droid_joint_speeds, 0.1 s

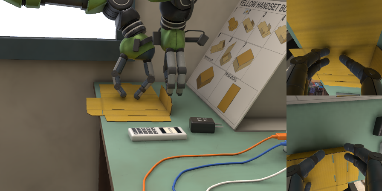R joints -32 22 63 26 -69 117, 518 86 56, 2 -17 -98, -2 -98 17, 38, tips 0 -28 145, 12 28 146, -12 28 146. L joints 6 -8 93 29 -58 157, 431 178 21, -16 -25 -95, 96 -26 -9, 19, tips 0 19 146, 12 -17 147, -12 -17 147. Torso joints 743. Base. Camera 281 -893 293, 16 95 -25, 99 -16 4

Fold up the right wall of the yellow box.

[-0.07, -0.42, 0.42, 0.05, 0.36, -0.12, 0.68, 0.000, -0.012, -0.001, 0.000, 0.000, 0.000, 0.000, 0.000, 0.000, 0.00, 0.00, 0.00, 0.00, 0.00, 0.00, 0.82, 0.000, 0.000, 0.000, 0.000, 0.000, 0.000, 0.000, 0.000, 0.000, 0.000, 0.000, 0.000, 0.00]
